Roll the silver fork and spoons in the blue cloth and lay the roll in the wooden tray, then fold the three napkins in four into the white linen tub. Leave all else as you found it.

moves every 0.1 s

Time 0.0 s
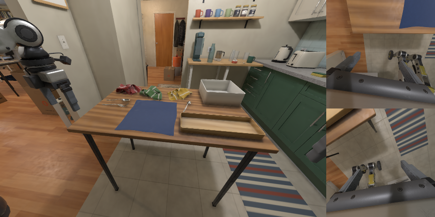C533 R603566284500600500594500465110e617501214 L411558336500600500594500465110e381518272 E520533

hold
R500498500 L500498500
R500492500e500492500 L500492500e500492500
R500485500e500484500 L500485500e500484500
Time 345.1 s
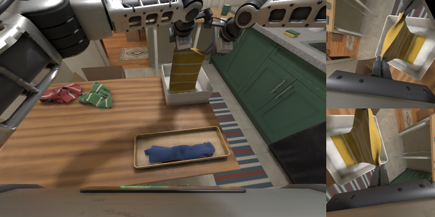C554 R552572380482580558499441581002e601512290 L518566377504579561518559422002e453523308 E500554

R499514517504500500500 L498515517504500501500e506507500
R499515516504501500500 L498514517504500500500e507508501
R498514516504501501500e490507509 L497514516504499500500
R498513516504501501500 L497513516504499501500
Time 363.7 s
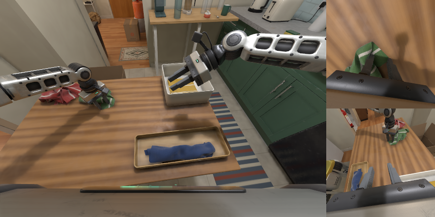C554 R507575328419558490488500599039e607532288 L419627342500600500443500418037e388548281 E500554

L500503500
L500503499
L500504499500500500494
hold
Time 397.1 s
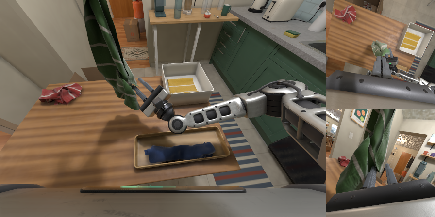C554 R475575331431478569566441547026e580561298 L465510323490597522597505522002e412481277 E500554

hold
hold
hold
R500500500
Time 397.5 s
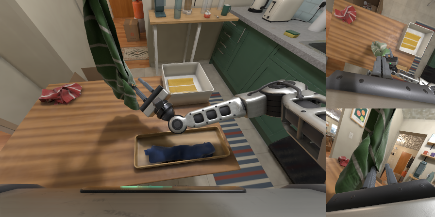C554 R476575331431478569566441547026e580561298 L465510323490597522597505522002e412481277 E500554

hold
hold
hold
hold
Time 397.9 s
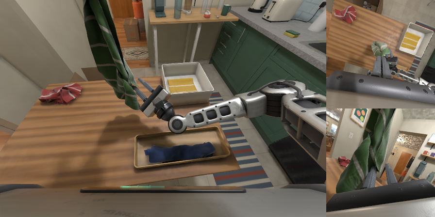C554 R476575331431478569566441547026e580561298 L465510323490597522597505522002e412481277 E500554

hold
hold
hold
hold
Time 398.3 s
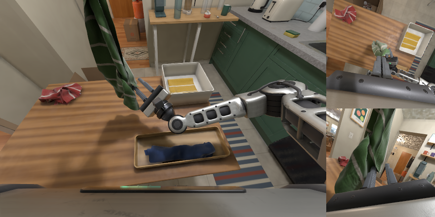C554 R475575331431478569566441547026e580561298 L465510323490597522597505522002e412481277 E500554

hold
hold
R500500500500500501493
R499500500500500501487
R498501500
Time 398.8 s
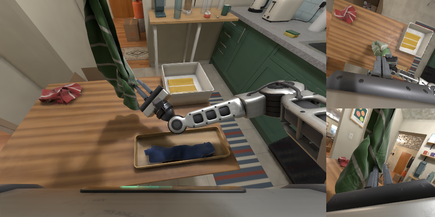C554 R475575331431477569566442547013e580562298 L465510323490597522597505522002e412481277 E500554

R498501500500500500495
hold
R499500500500500500495
hold
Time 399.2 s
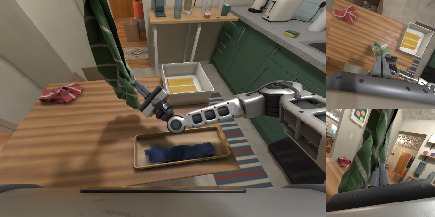C554 R475575331431477569567442547002e580562298 L465510323490597522597505522002e412481277 E500554

R498501500
hold
hold
hold
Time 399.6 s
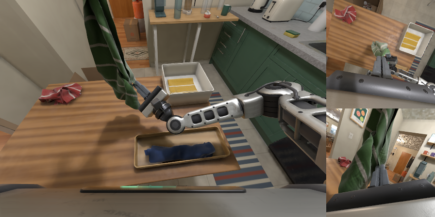C554 R474576331431477569567442547002e579562298 L465510323490597522597505522002e412481277 E500554

hold
hold
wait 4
Re495490506
Re490481511
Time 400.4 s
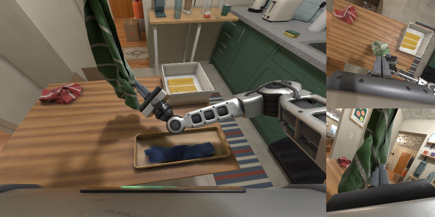C554 R474576331431477569566442547002e578561299 L465510323490597522597505522002e412481277 E500554

Re486474514
R500500500e484474513
Re483473512
R500500500499500500500e482474510
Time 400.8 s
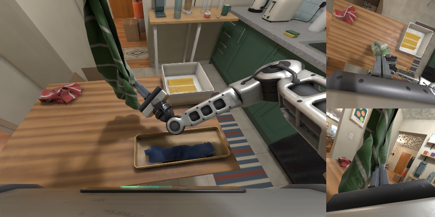C554 R474576331431477569566442547002e572550305 L465510323490597522597505522002e412481277 E500554

R501500499495496498500e494475506 L497500500500503500500
R503500499491493496500 L495501499500506500500
R505500499489491495500 L494501499500507500500
R505499499489490495500 L493501499500507500500
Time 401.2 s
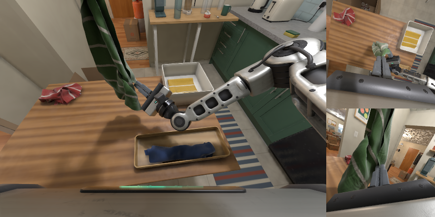C554 R476576331425488565559445558002e574540306 L463510323492597523599505515002e410482276 E500554

R504498498489490494500 L491501499500508500500
R504497498488490494500e514470496 L490501499500508500500
R504497498488490494500 L490502499500508500500
R504496498489490495500 L490503498500508500500
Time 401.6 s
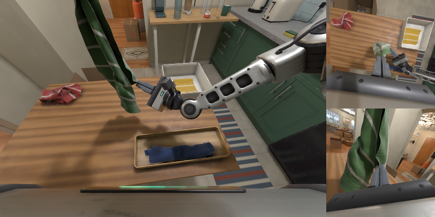C554 R477575330416505554545452575002e580528304 L459511322495597523600505503002e405485275 E500554

R503496497489489495500 L489503498500508501500
R503494497489489495500 L488502499500507501500
R503494497488490494500 L488502499499507500500
R502493496488490494500 L487503498499508500500e489507493
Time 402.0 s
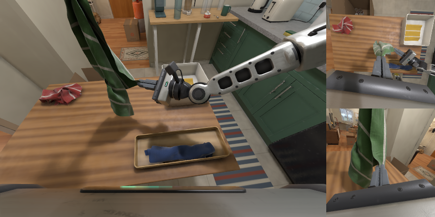C554 R479573328410519538529463588002e587521301 L454512322497597524600505492002e400488274 E500554

R502493496489490495500 L486504498500508500500e489507492
R502493495489490495500 L486503498500508500500
R501493495489490495500 L487503498500508500500
R502493497489491494500 L487504498500507500500
